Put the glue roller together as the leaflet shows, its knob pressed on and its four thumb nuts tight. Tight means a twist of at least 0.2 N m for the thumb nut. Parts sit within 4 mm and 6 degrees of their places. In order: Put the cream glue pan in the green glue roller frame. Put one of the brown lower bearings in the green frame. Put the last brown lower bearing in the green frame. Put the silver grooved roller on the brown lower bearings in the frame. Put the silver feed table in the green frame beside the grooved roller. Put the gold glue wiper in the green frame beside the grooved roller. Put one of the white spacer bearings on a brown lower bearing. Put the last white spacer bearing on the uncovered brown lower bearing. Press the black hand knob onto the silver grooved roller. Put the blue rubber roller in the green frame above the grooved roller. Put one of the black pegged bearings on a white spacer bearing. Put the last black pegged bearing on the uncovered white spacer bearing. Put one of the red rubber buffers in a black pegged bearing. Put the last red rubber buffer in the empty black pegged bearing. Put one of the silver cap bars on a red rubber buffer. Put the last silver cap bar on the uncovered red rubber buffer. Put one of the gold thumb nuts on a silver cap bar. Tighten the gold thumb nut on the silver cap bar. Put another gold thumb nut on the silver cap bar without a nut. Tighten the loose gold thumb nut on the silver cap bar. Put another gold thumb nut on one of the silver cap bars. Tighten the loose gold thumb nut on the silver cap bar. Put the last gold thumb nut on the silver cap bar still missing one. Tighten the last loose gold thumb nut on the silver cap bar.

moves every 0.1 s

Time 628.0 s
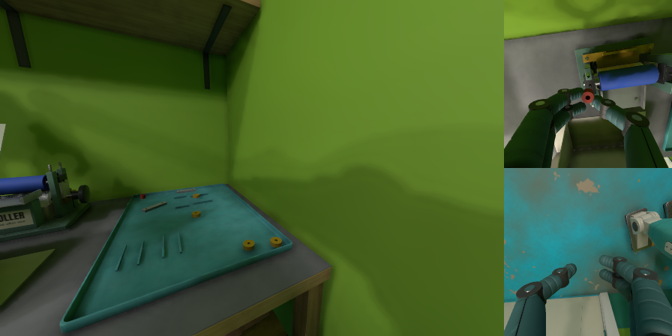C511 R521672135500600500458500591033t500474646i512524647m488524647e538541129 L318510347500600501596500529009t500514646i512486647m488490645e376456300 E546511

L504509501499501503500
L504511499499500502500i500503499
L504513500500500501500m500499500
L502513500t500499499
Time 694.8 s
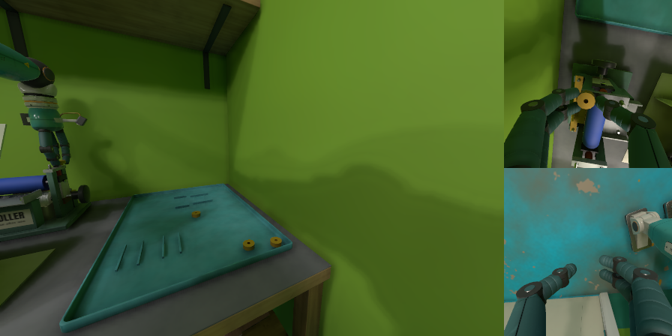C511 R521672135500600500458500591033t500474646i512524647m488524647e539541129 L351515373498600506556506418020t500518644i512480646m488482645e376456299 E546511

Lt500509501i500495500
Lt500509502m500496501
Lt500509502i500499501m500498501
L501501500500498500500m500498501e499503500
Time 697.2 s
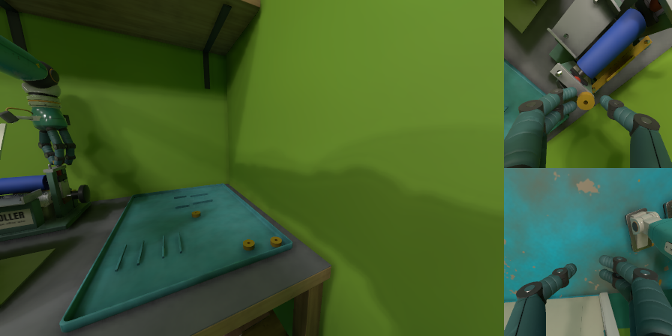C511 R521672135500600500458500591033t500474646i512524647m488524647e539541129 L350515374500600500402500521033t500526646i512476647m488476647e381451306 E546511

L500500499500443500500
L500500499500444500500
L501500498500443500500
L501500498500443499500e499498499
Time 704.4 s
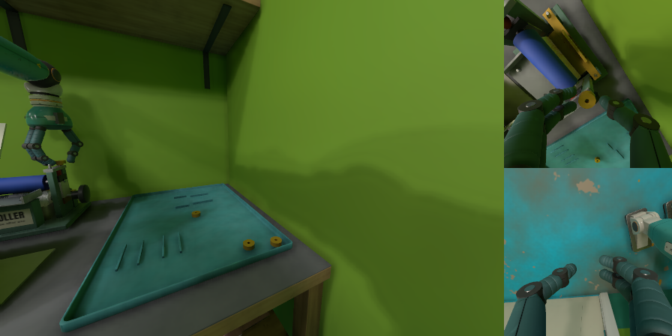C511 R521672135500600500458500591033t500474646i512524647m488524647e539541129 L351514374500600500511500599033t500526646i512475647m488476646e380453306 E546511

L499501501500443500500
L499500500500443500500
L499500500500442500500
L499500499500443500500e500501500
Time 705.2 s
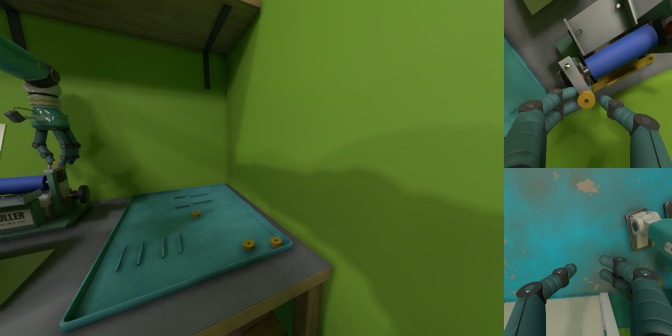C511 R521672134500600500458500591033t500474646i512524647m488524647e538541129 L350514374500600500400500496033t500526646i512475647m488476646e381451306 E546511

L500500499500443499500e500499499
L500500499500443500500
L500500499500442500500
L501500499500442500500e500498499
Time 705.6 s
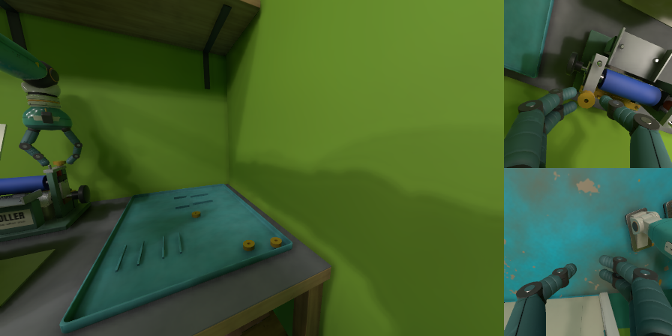C511 R521672135500600500458500591033t500474646i512524647m488524647e538541129 L350514373500600500438500421033t500526646i512475647m488476646e381449306 E546511

L501500499500444500500
L501500499500450499500
L500500500500459500500
L500500500500476500500
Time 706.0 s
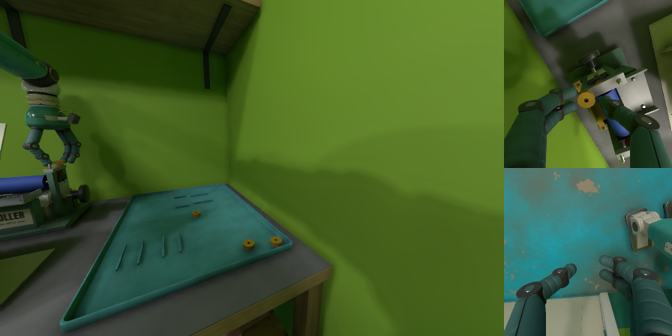C511 R521672135500600500458500591033t500474646i512524647m488524647e539540129 L350514373500600500502500400033t500526646i512475647m488476646e382448306 E546511

L501500500500492500500
hold
hold
L499501500t500495500i500505500m500503501
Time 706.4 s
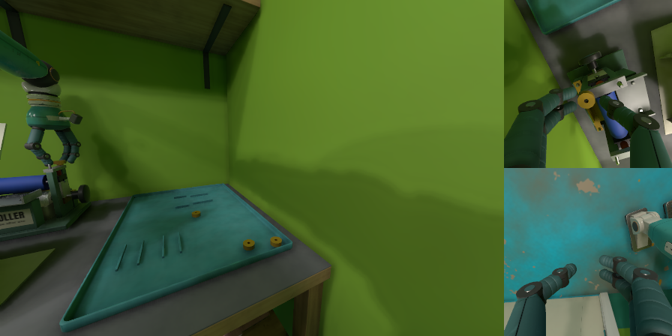C511 R521672135500600500458500591033t500474646i512524647m488524647e539540129 L351514373500600500505500400033t500525646i512476647m488476646e382448306 E546511

Lt500488500i500512500m500511501
Lt500491500i500508500m500508500
L500500500500502500500t500492497i500507498m500507498
L500500500500514500500t500485492i500513494m500510495
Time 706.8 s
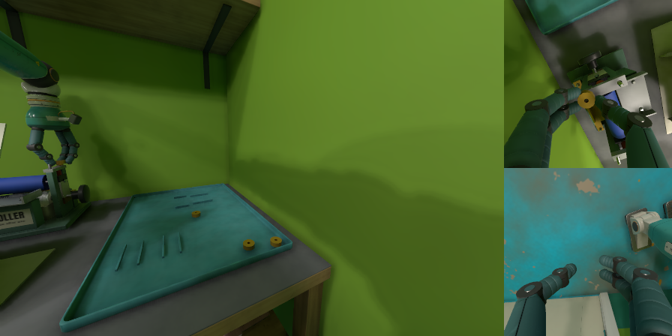C511 R521672135500600500458500591033t500474646i512524647m488524647e539540129 L350514373500600500501500400017t500517645i512482647m488484646e382448306 E546511

L500500500500529500500t500478488i500519491m500516492e497504499
L499500500500543500500t500476487i500521490m500517492
L499500500500552500500t500475486i500522490m500517492
L499499500500556500500
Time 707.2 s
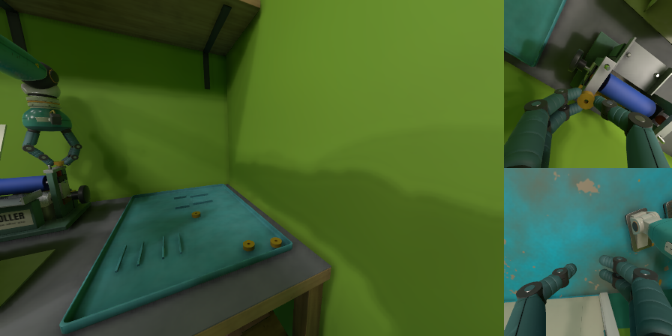C511 R521672134500600500458500591033t500474646i512524647m488524647e538541130 L350515373500600500438500421014t500515644i512483646m488485645e381450305 E546511

L499499500500557500500m500517493e499505500
L499499501500558500500i500522490
L499499500500558501500
L500499501500557501500e500503500
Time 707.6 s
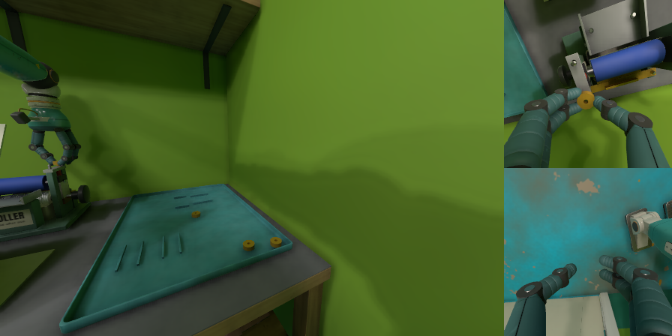C511 R521672134500600500458500591033t500474646i512524647m488524647e538541129 L350515374500600500400500496014t500515644i512483646m488485645e381451306 E546511

L500499501500557500500
L500499501500558500500
L500499501500558501500e499504500
L500500500500557501500
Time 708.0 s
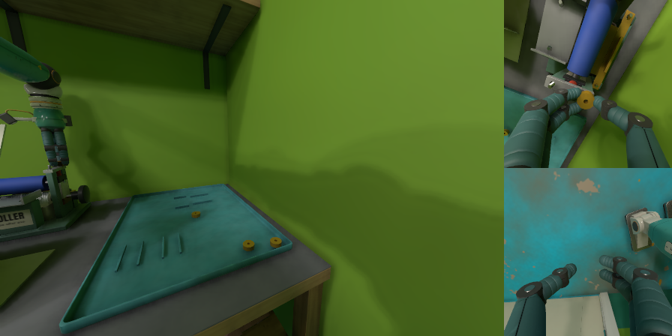C511 R522672135500600500458500591033t500474646i512524647m488524647e538541129 L350515374500600500432500573014t500515644i512483646m488485645e381453307 E546511

L500500500501557500500
L500499500500558500500
L500499499500558500500
L500499499501558500500e497504497
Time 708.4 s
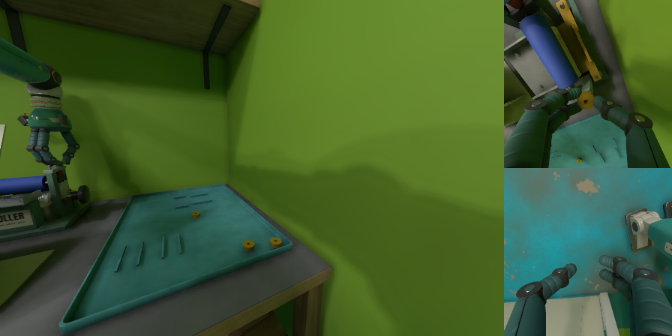C511 R521672134500600500458500591033t500474646i512524647m488524647e538541129 L351515374501600500512500599014t500515644i512483646m488485645e381453306 E546511

L500499499501557500500
L499499499501557500500
L499499499500557500500
L498499499500557501500e498504498
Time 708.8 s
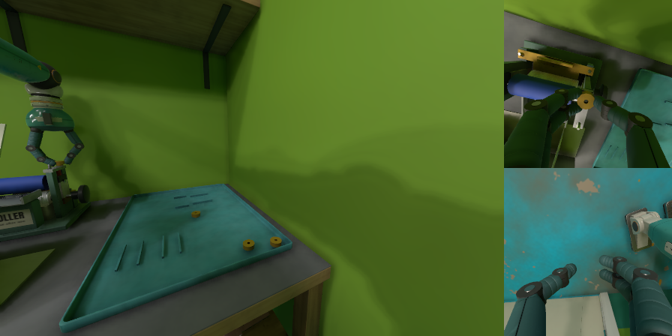C511 R521672134500600500458500591033t500474646i512524647m488524647e539541129 L351515374501600500576500564014t500515644i512483646m488485645e380454306 E546511

L498499499501557500500
L498499499501558500500
L498499499501558500500
L498498499500558500500e499503499
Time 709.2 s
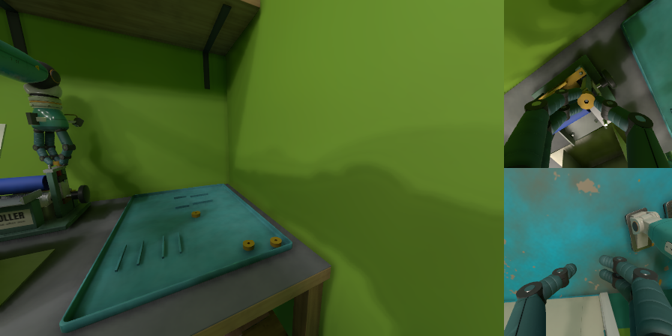C511 R521672135500600500458500591033t500474646i512524647m488524647e538541129 L351515373500600500596500473014t500516644i512484645m488486645e379455304 E546511

L497498499500556500500
L498499500501550500500
L498499500501541500500
L498499500500524500500
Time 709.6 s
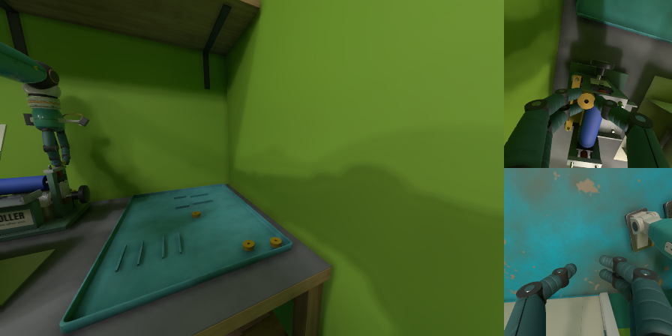C511 R521672135500600500458500591033t500474646i512524647m488524647e538541130 L351515373501600500558500418014t500516644i512484645m488486645e379456304 E546511

L499499500500508500500
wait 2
Lt500481491i500517493m500512495
Lt500493497i500506498m500504498
Lt500501500i500499500m500499500
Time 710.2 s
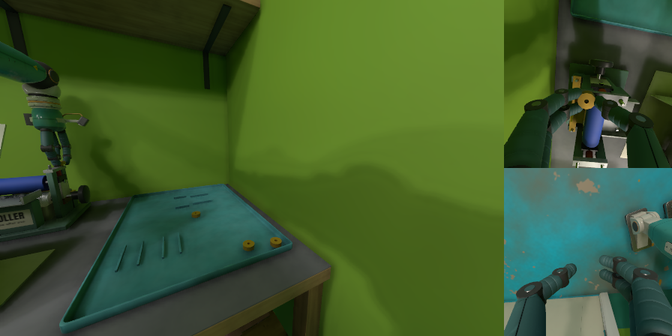C511 R521672134500600500458500591033t500474646i512524647m488524647e538541129 L351515373500600500555500417016t500517644i512483646m488485645e379456304 E546511

Lt500502500i500498500m500498500
L499499500t500502500i500497500m500497500
Lt500503500i500496500m500496500
Lt500506500i500495500m500494500
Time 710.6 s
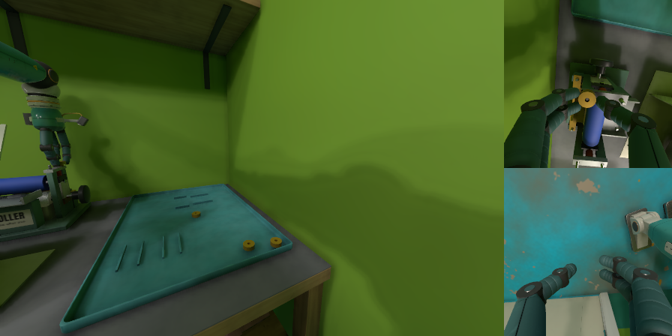C511 R521672134500600500458500591033t500474646i512524647m488524647e538541130 L350515373500600500556500417023t500520644i512479646m488482645e379456304 E546511

Lt500505501m500494501
Lt500504501
Lm500497501
L501500500500498500500i500499501
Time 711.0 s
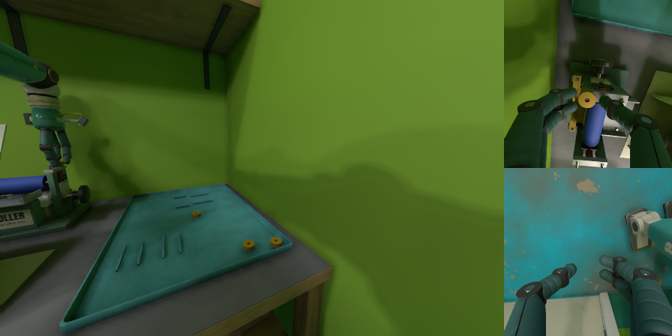C511 R521672134500600500458500591033t500474646i512524647m488524647e538541130 L350515373500600500556500417032t500525645i512476646m488476646e379456304 E546511

L501500500500486500500
L500499500500471500500e500501500
L501499501500457500500
L501500501500448500500
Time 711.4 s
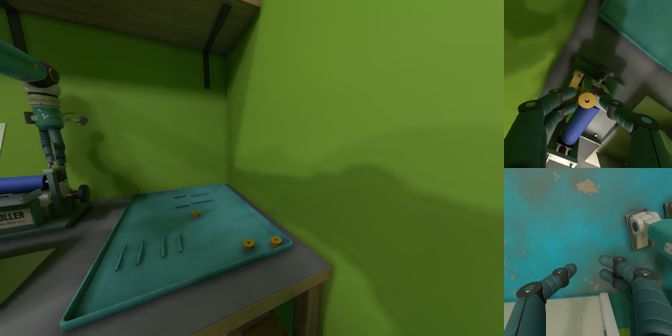C511 R521672134500600500458500591033t500474646i512524647m488524647e539540129 L351514373500600500584500445033t500525645i512475647m488476646e379455304 E546511

L501500501500444500500e500499502
L500500501500442500500
L499500501500442500500
L499500501500442500500e501499503
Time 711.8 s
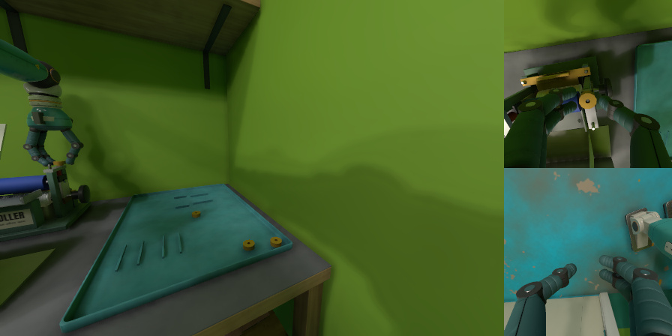C511 R521672135500600500458500591033t500474646i512524647m488524647e539541129 L351515374500600500593500538033t500525645i512475647m488476646e379454305 E546511

L500500501500443500500
L500500500500443500500
L499500500500443500500
L499499500500443499500e501500502
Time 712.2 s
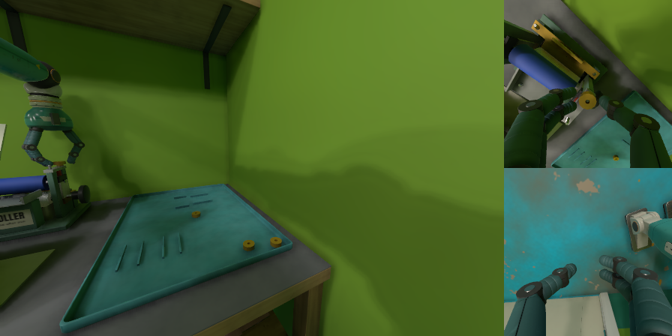C511 R521672134500600500458500591033t500474646i512524647m488524647e538541129 L351515374500600500542500591033t500525645i512475647m488476646e380453305 E546511

L499500501500443499500
L499501500500442500500
L499500500499442500500
L499499500500443500500e501499502
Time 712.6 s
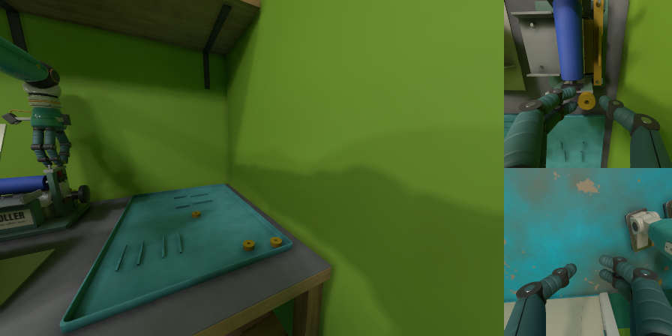C511 R521672135500600500458500591033t500474646i512524647m488524647e538541129 L350515374500600500448500586033t500525645i512475647m488476646e381452306 E546511

L500500500500443500500
L500500499500443500500
L500500499500442500500e499497500
L500500499500443500500
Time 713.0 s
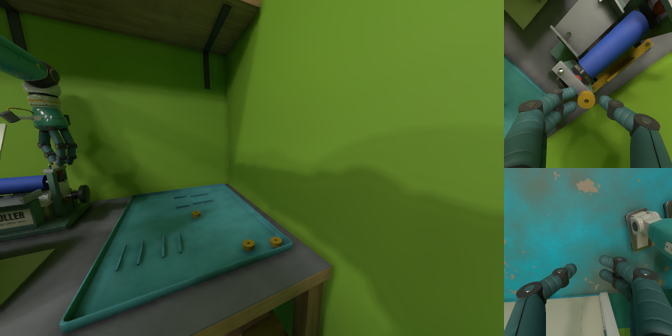C511 R522672135500600500458500591033t500474646i512524647m488524647e539541129 L350515374500600501401500517033t500525645i512475647m488476646e381452306 E546511

L500500499500443500500
L500500499500442500500e500499500
L500500499500442499500
L500501499500443499500
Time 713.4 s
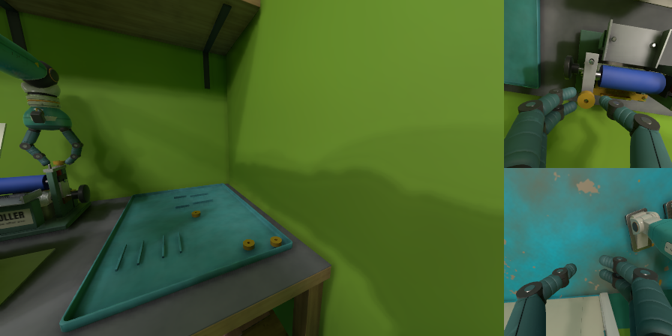C511 R521671135500600500458500591033t500474646i512524647m488524647e539540129 L350514373500600500423500436033t500525645i512475647m488476646e381450306 E546511

L500500499500443500500
L501500499500444500500e499497499
L500500499500449500500
L500501500500458500500
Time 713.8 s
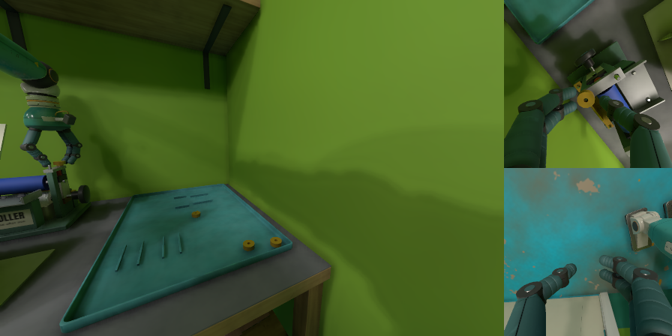C511 R522672135500600500458500591033t500474646i512524647m488524647e539541129 L350515373500600500492500400033t500525645i512475647m488476646e381449305 E546511

L501501500500476500500
hold
hold
hold
L500499501t500492500i500509499m500508500
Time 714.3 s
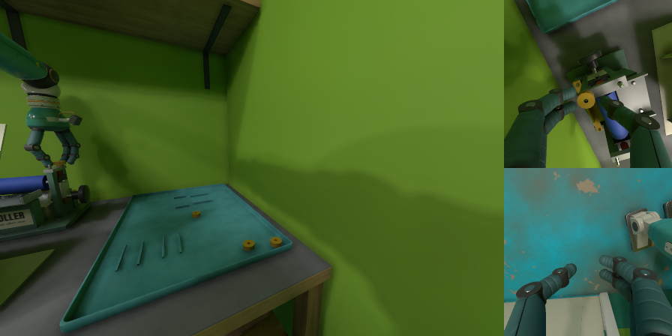C511 R521672135500600500458500591033t500474646i512524647m488524647e538541129 L350515373500600500505500400033t500525645i512475647m488476646e381448305 E546511

L501498501t500497500i500503499m500502500
Lt500488496i500510497m500509497
L500500499500502500500t500495500i500505500m500505500
L499500499500514500500t500502501i500503501m500503501
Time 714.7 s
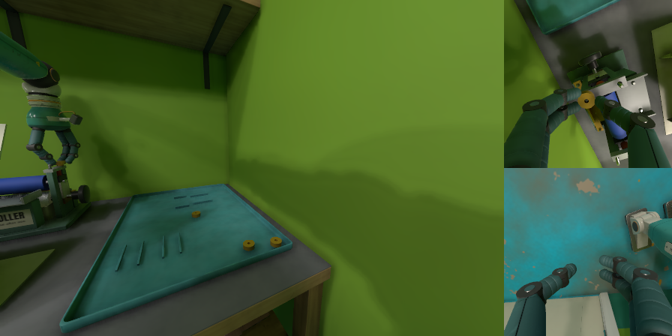C511 R521672135500600500458500591033t500474646i512524647m488524647e538541129 L351515373500600500504500400019t500518644i512482646m488482645e381448305 E546511

L499500500500529500500t500496499i500502500m500502500e498505501
L499500500499543500500t500484493i500512495m500511496
L499500500500552500500t500476488i500518492m500517492
L499500500500556500500i500518492
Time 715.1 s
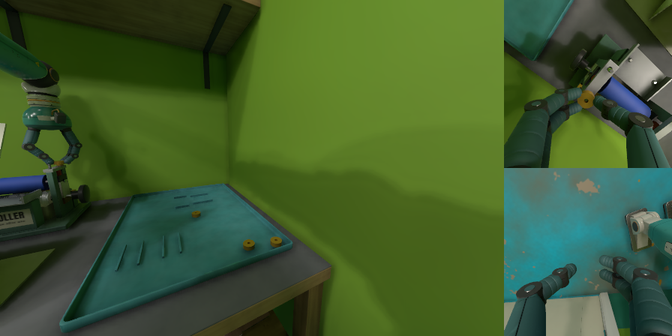C511 R521672134500600500458500591033t500474646i512524647m488524647e539541129 L350515373500600500447500415014t500515644i512483646m488485646e381449305 E546511

L499499500500558500500t500477488i500519492m500518492e499505500
L500499501500558500500i500520491m500519491
L500499500500557500500t500477488
L500498500500557501500
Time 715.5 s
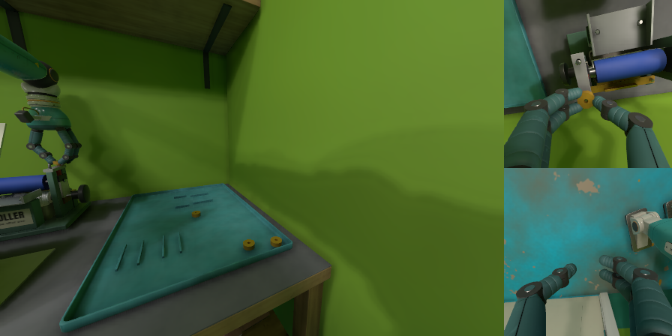C511 R521671134500600500458500591033t500474646i512524647m488524647e539540129 L350515374500600500403501474014t500515644i512484645m488485645e381451306 E546511

L500498500500558501500e498504500
L500499500500558500500
L500499500500558500500
L501498500500557500500
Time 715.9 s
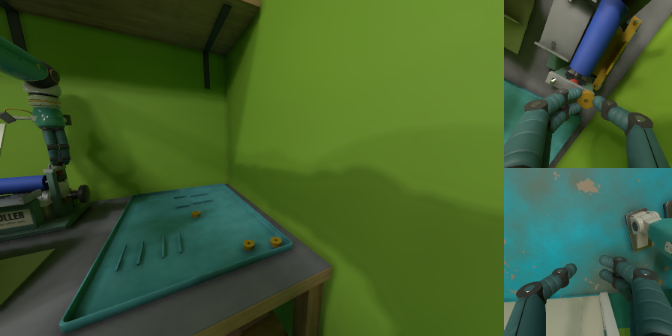C511 R522672134500600500458500591033t500474646i512524647m488524647e539541129 L350515374500600500425500566014t500515644i512484645m488485645e381452306 E546511

L501498499500557500500e498504498
L501499499500557500500
L501499499500558500500
L501499499500558501500
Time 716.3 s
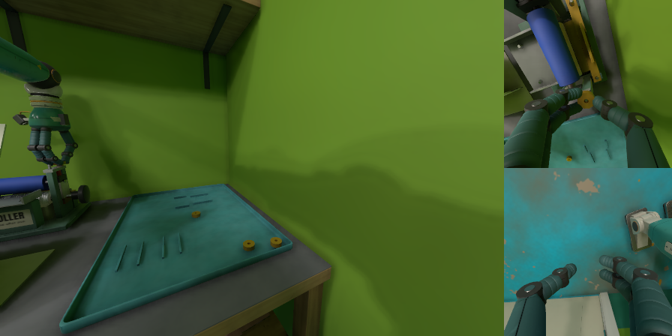C511 R522672134500600500458500591033t500474646i512524647m488524647e538541129 L351515374501600500489500599013t500515644i512484645m488485645e381453306 E546511

L500499499501558500500e498502496
L500499498501557500500
L499499498500557500500e498505497
L499498498500558500500
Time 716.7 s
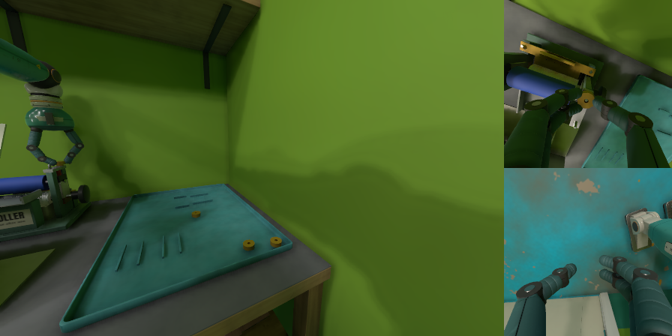C511 R521672134500600500458500591033t500474646i512524647m488524647e539541129 L351515374500600500576500565013t500515644i512484645m488485645e380454305 E546511

L500498499500558500500
L499498499500557501500
L499499499501557500500e498503498
L499499499501558500500
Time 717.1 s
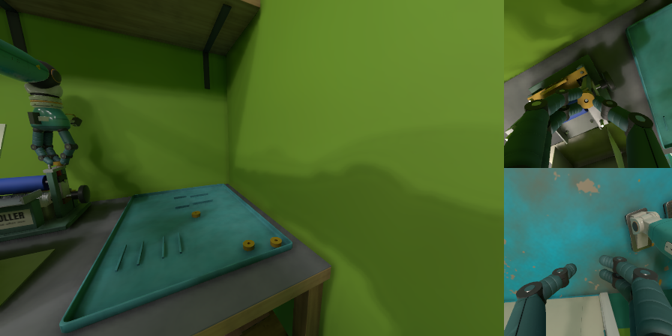C511 R521672134500600500458500591033t500474646i512524647m488524647e538541129 L351515373500600500599500484013t500515644i512484645m488485645e379455304 E546511

L499499500500557500500
L498499500500550500500
L499499500500541500500e500504500
L499499501500524500500
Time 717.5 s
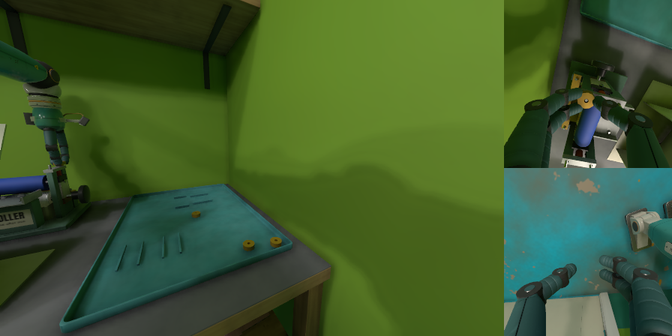C511 R521672135500600500458500591033t500474646i512524647m488524647e538541129 L351515373500600500562500421013t500515644i512484645m488485645e379456304 E546511

L499499501
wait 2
Lt500482491i500514494m500513494
Lt500494497i500505498m500505498
Lt500501500i500499500m500499500
Lt500502500i500498500m500498500
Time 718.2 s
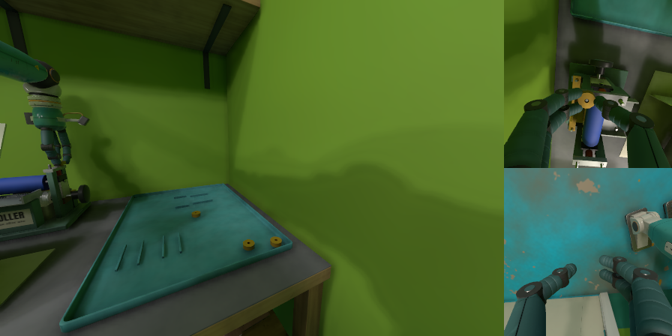C511 R521672134500600500458500591033t500474646i512524647m488524647e539540129 L351515373500600500556499417016t500517644i512483645m488485645e379456304 E546511

Lt500502500i500497500m500497500
Lt500503500i500496500m500496500
Lt500505501i500494501m500494501
Lt500505501m500494501
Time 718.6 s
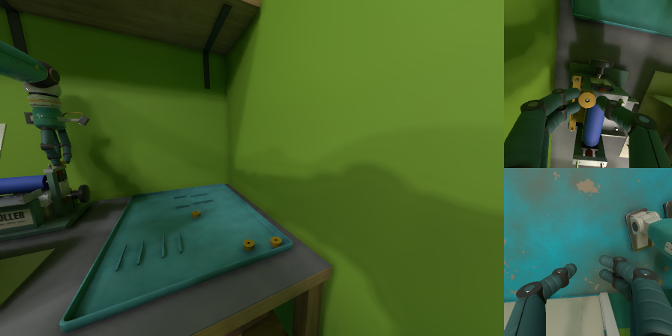C511 R521672135500600500458500591033t500474646i512524647m488524647e539541129 L351515373500600500556500417023t500520644i512480645m488481645e379456305 E546511

Lt500504501
hold
L500500500500498500500
L501500500500486500500t500501500
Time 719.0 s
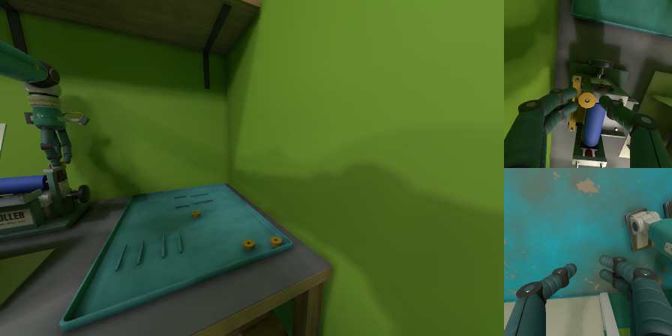C511 R521672135500600500458500591033t500474646i512524647m488524647e539541129 L351515373500600500557500418031t500525645i512476646m488477646e379456305 E546511

L501500500500471500500
L500500500500457500500
L500500500500448500500e500499499
L500500501500444500500
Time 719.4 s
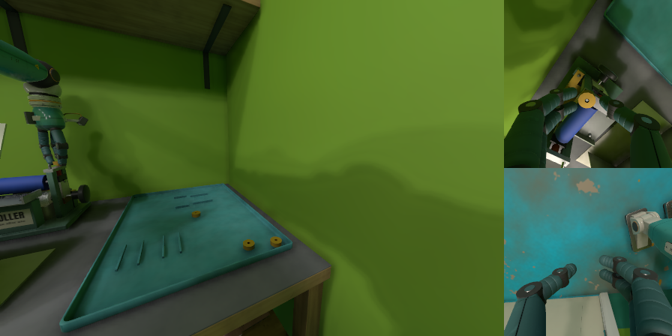C511 R521672135500600500458500591033t500474646i512524647m488524647e539541129 L351515373501600500589500454032t500525645i512476646m488476646e379455304 E546511

L500500501500443500500
L500499501500442500500e500499501
L501499501500442500500
L500500501500442500500
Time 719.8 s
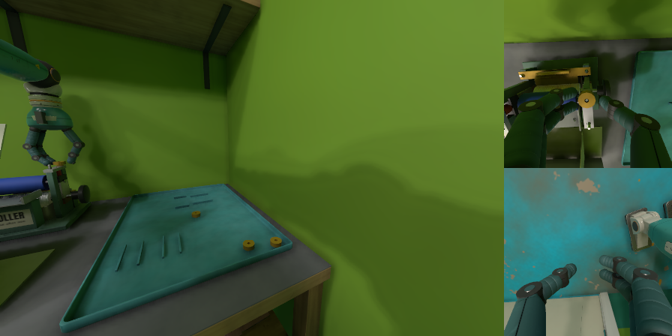C511 R522672135500600500458500591033t500474646i512524647m488524647e539541129 L351514374501600500588499548032t500526645i512476646m488476646e379455305 E546511

L500500501500443500500
L499499500500443500500e500500501
L499500500500443500500
L498500500500442500500
